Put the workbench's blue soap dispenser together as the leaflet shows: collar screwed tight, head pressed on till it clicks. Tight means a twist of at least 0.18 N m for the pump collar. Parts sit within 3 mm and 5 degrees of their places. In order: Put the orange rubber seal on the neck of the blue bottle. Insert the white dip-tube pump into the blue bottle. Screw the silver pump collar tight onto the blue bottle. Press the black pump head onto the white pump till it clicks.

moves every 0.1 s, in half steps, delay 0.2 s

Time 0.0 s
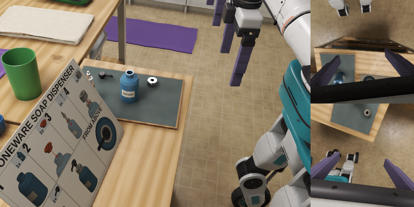C543 R552625487500600500498500600128e602565542 L553624414500600501503501400128e573573343

hold
R500506500 L500506500
R500518500e500518500 L500518500e500518500
R500534500e500536500 L500534500e500536500
R500546500e500544500 L500546500e500546500
R500552500e499546502 L500552500e498546499
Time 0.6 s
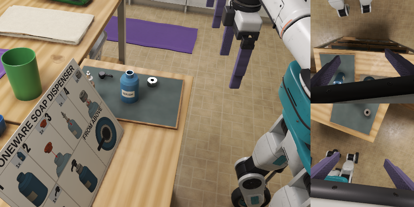C543 R552630487500600500498500600128e602569542 L553628414500600501503501400128e573577343

R500548500e499544502 L500550500e498544499
R500542500e500540500 L500542500e500540500
R500538500e500540500 L500538500e500540500
R500536500e501540498 L500534500e502538501
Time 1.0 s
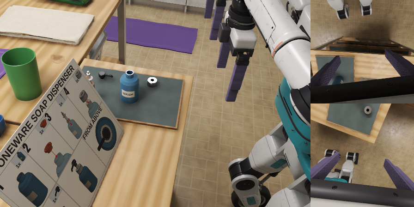C543 R552641487500600500498500600128e602579542 L553640414500600501503501400128e572587343

R500526500e502534497 L500524500e503532502
R500510500e501518498 L500510500
hold
hold
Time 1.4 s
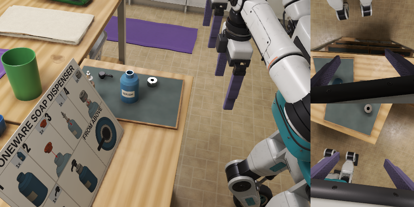C543 R552645487500600500498500600128e602585542 L553644414500600501503501400128e573593343

R500502500
hold
B502500502
B510500513
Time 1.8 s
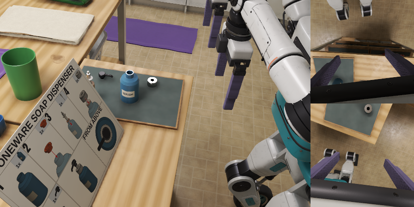C543 R552645487500600500498500600128e602585542 L553644414500600501503501400128e573593343

B524501530
B538502546
R493502496 L493504496 B547502557
L498502496 B551502563
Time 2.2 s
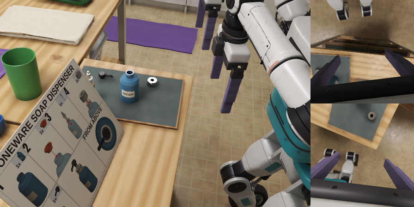C543 R535645476500600500488500599128e584585537 L544644404500600501513501401128e571593337

B550503562
B543503554
B532502541
B518500524
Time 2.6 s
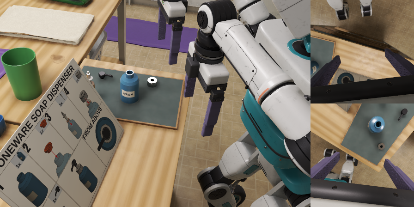C543 R507646453500600500471500596128e544585522 L529644383500600501530501405128e568593322

L504498505
R504500505
R502500504
L498500499
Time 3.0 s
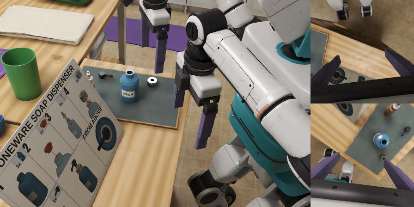C543 R504645450500600500468500595128e536585517 L528644381500600501532501405128e567593319

hold
hold
hold
hold
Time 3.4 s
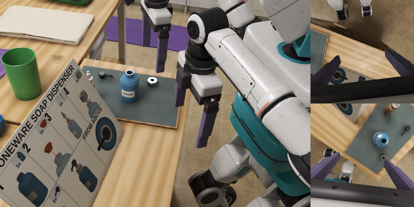C543 R504645450500600500468500595128e536585518 L528644381500600501532501405128e567593319

R498498503
R496496507499502502500
R490494513498506503500
R487492518498508503500e514500513
R483490525496508502500e519498516
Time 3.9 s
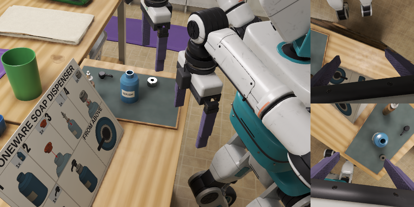C543 R503645451499600499470500595128e537586519 L528644381500600501532501405128e567593319

R480486530495510504500e521502519
R479484536494512506500e523506525
R478484542494514506500e526506527
R474484548494516506500e529508529
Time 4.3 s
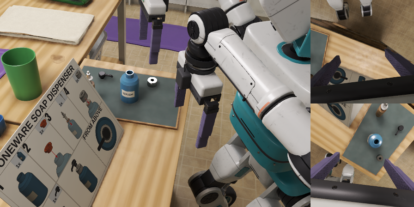C543 R499642458496600496477503597128e541586524 L528644381500600501532501405128e567593319

R475484550492516507500e530514532
R477484556490516506500e533518535
R478486561490518506500e534522536
R479488564488518505500e534526536
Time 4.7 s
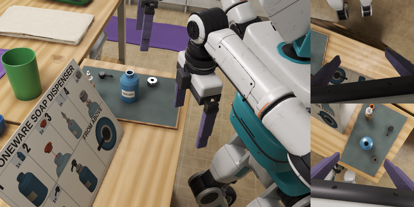C543 R494638469491599489489509599128e548589531 L528644381500600501532501405128e567593319

R479492564486518504500e533530535
R481498565485516505500e530536536
R482504563484516504500e528544535
R484510560483514502500e523548532
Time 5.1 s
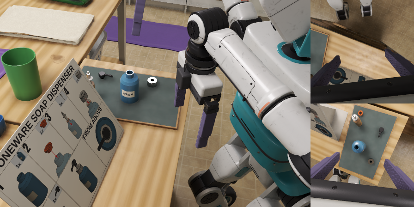C543 R489637483485597480501520598128e555597539 L528644381500600501532501405128e567593319

R484516555483512502500e518550529
R483522548483510502500e514554527
R484530539482508499500e506558522
R482534531480506498500e500558516
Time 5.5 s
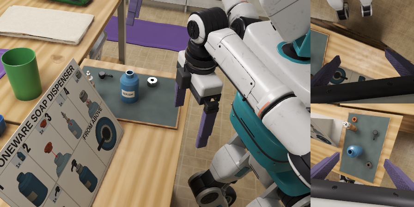C543 R485641496481592466511536593128e559609546 L528644381500600501532501405128e567593319

R480538518480502498500
R478540506483500497500e483556506
R475542495485496498500e476556502
R473542482487492499500e467554497
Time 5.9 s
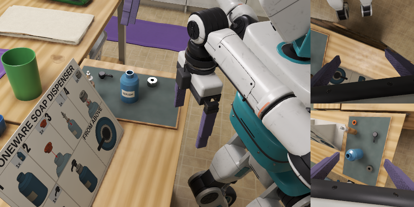C543 R481648499483587454513548587128e557622549 L528644381500600501532501405128e567593319

R472538469489490498500e459552490
R470534460491488499500e454544484
R471530451493484500500e452534479 Le500496500
R470524445495482501500e447524476
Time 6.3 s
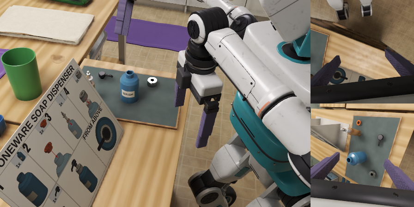C543 R475656493487583445507556583128e549633547 L528644381500600501532501405128e567593319

R467514437499482502500e443514471
R468510435502480504500e443504467
R472504437506480506500e446494466
R477500440509480505500e447484464
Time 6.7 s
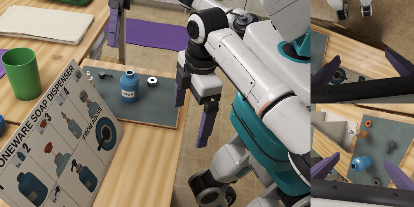C543 R468660480495582443494557582128e536637540 L528644381500600501532501405128e567593319

R478496446513482505500e452474463 Le500502500
R481496454515482506500e458468461
R484496463518482506500e465462465 Le500498500
R489498475520486502500e471458467
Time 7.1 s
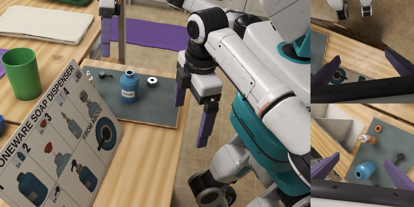C543 R463660467500587451478547585128e526632531 L528644381500600501532501405128e567593319

R492498486520488502500e478458471
R492498498520490502500e483458474
R493496508522492501500e490458478
R495492513522494501500e489454475
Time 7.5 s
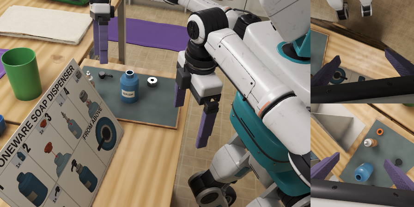C543 R462659465503593464470536589128e521622525 L528644381500600501532501405128e568593319

R494490518521496500500e496458479
R494488522519498499500e498460480
R493486524518498501500e500464484
R495486525517498503500e503466488
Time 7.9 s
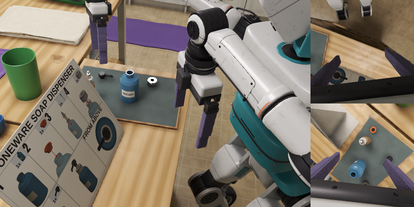C543 R460657468503598479467521592128e519613520 L528644381500600501532501405128e568593319

R495484525517500503500e504468489
R495482525515502502500e505470487
R497482526513502501500e506474490
R498484524511502502500e505476491
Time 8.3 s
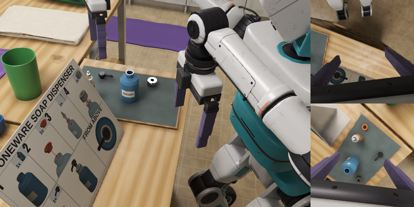C543 R459654474502600491467509594128e520606517 L528644381500600501532501405128e568593319

R498486520509502501500e507476492
R498488515508502502500
R497490512506502501500
R498492511504500500500
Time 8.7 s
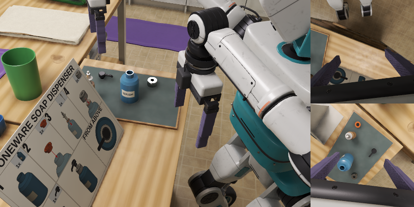C543 R458651478500600498468502595128e521602516 L528644381500600501532501405128e568593319

R499496506
R501498503502500501500
hold
hold
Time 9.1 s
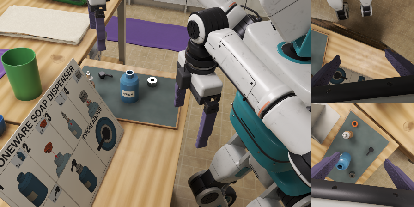C543 R458649480500600500468500595128e522601515 L528644381500600501532501405128e568593319

hold
R488490488500498500460
R476482474500494500460
R457490454500490500460
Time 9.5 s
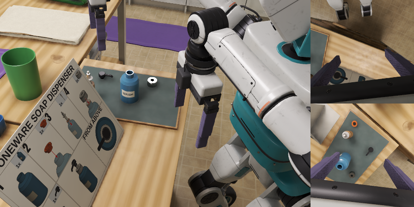C543 R457649479500600500468500595128e521601514 L528644381500600501532501405128e568593319

R442510441500488500500e460496414
R440540440500488500460
R447560448502488501460
R457578459501486503460
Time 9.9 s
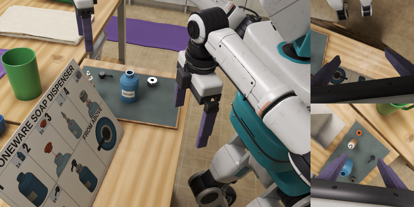C543 R447651467501600500460500592088e513601497 L528644381500600501532501405128e568593319

R468588467499486502460
R476596477499486502500
R481598484499486502475e488540500
R489596491499488502500e490536506
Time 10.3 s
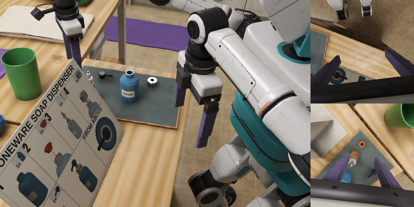C543 R440669460501600500451500587050e507610490 L528644381500600501532501405128e568593319

R494592494499488502500e492532507
R497574498499490502500e492530507
R498552499500492500500e496522502
R500526500e499512502
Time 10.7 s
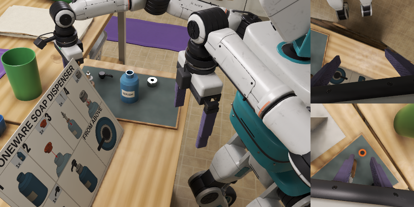C543 R438689458500600500443500582046e505618491 L528644381500600501532501405128e568593319

hold
hold
hold
R498500499
R498502499
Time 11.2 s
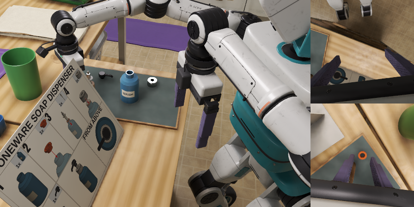C543 R438692458500600500442500581046e505619491 L528644381500600501532501405128e568593319

R500516500
R498530499
R498538499
R500534500499500502494
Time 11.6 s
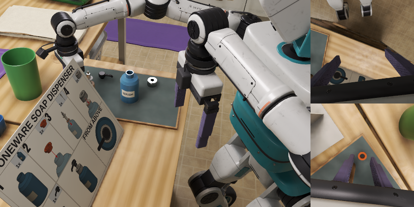C543 R438695458500600500442500581046e505621490 L528644381500600501532501405128e568593319

R500522500
R500510500500500500500
hold
R500500500500500500494
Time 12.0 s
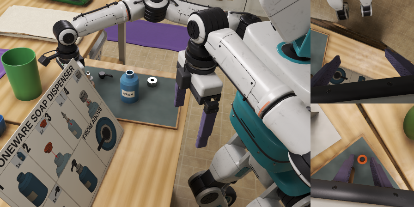C543 R438700458500600500442500581040e505623491 L528644381500600501532501405128e568593319

hold
R500500500500500500494
R500500500
R500500500500500500494
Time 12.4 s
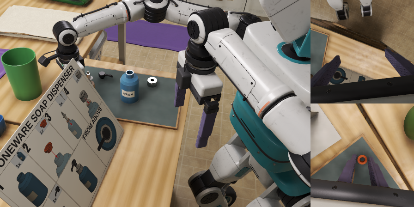C543 R438700458500600500442500581028e505623491 L528644381500600501532501405128e568593319

hold
R500500500500500500494
R500500500
R500496500
R500474500
R500448500
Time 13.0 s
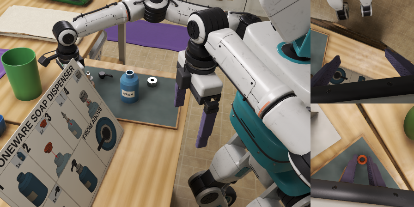C543 R438700458500600500441500581028e505623491 L528644381500600501532501405128e568593319

R504420500
R508402502e510450499
R514392504
R520392502
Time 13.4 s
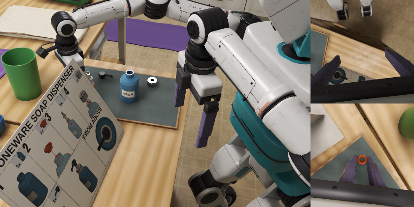C543 R438687458500600500441500581028e506616491 L528644381500600501532501405128e568593319

R526394503
R534396506e522450510
R545400506e525448517
R556406507e529454529
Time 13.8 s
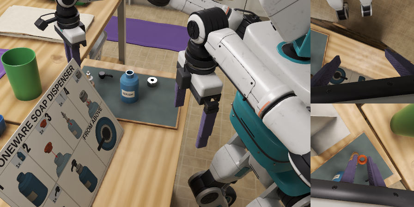C543 R443664459500600500442500581028e510605494 L528644381500600501532501405128e568593319

R571420509e535460544
R583434512
R596460514
R602488516
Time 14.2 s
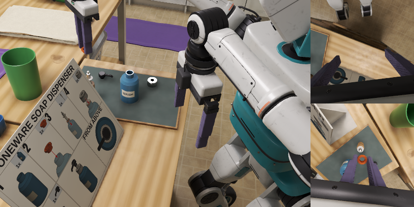C543 R458643461499600500441499581028e518596503 L528644381500600501532501405128e568593319

R598526515e541514577
R588556512e536526570
R569582508e525536556
R548594505
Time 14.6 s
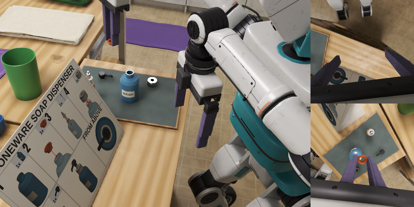C543 R477645464499600500441499581028e527599520 L528644381500600501532501405128e568593319

R526582503
R511560502
R503532499
hold
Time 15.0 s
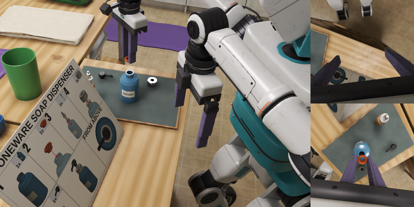C543 R486662466500600500441500581028e528606527 L528644381500600501532501405128e568593319

R500502500
hold
R500500500
hold
R500506500
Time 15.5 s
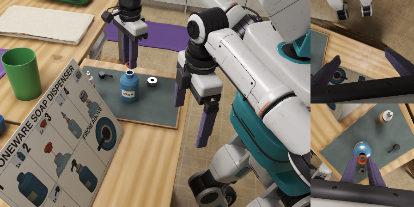C543 R486665466500600500441500581028e528607527 L528644381500600501532501405128e568593319

R498522499
R498530499500492500500
R500526500500476500500
R500518500500466500500
R500512500500462500500
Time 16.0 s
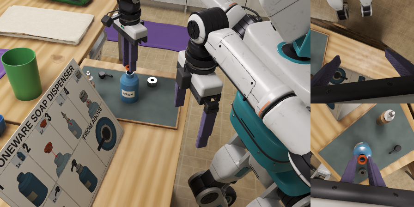C543 R486670466500600500435500576028e528609528 L528644381500600501532501405128e568593319

R500510500500462500500e500500500
R500508500500462500500
R500504500500470500500
hold
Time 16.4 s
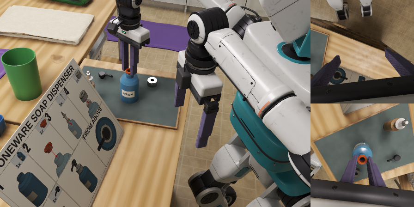C543 R486672466500600500418500558028e527610528 L528644381500600501532501405128e568593319

hold
hold
R500500500500500500514
R500500500500500500512
hold
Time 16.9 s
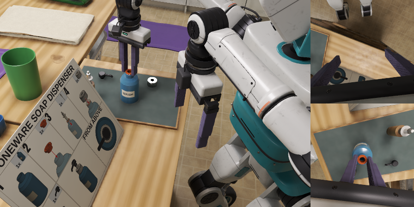C543 R486672466500600500413500549028e527610528 L528644381500600501532501405128e568593319

hold
hold
hold
R496494500 L495504513507488504500
R489480498 L487514534516468512500
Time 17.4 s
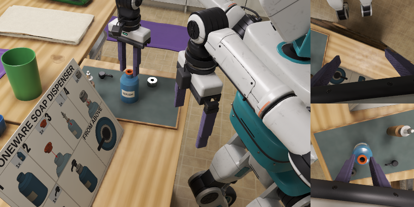C543 R486672466500600500413500549042e527610528 L528644381500600501532501405128e568593319

R469470493 L478522554526448515500
R441468486 L472526567535436516500
R421474481e467474446 L469528572543432514500
R412480481 L469528572547432511500
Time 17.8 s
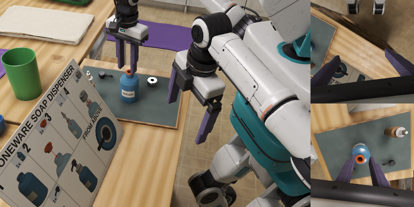C543 R481668465500600500413500549040e524607523 L524648390489599513557517420128e569595317

R411484483 L469526572552434507500
R412488484 L470524575556436503500e505512484
R424496483 L471522569554442499500
R444504488 L477518559549452496500
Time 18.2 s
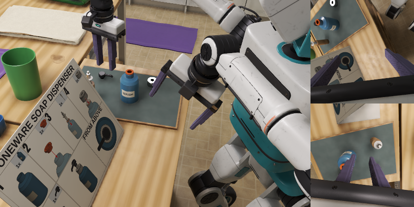C543 R462664460502600500413501549040e516604508 L517654405470588536585542468128e570597313

R466508494 L486512540534468497500
L493504519517486498500
hold
hold
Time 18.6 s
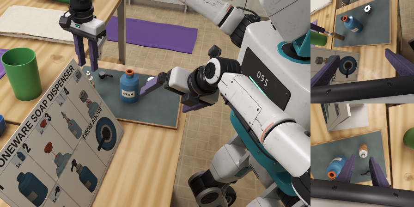C543 R452664458501600500413501549040e512605501 L513657416458576550590544508128e569599313

hold
R498518499
R498538499
R500546500
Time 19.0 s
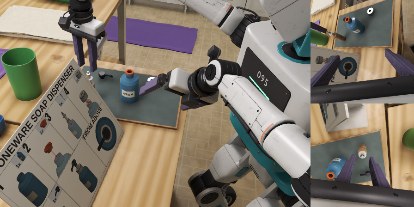C543 R452664458500600500413500549040e512606502 L513657416458576550590544509128e569599313

R500540500500500500461e500510507
R500524500
R500510500
L500500500
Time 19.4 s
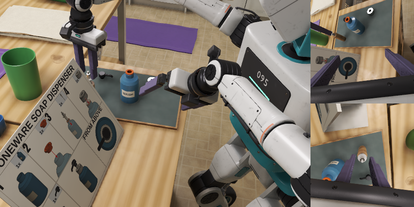C543 R452673458501600500413500549040e512608503 L513657416458576550590544509128e569599313

hold
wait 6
R502500501
hold
hold
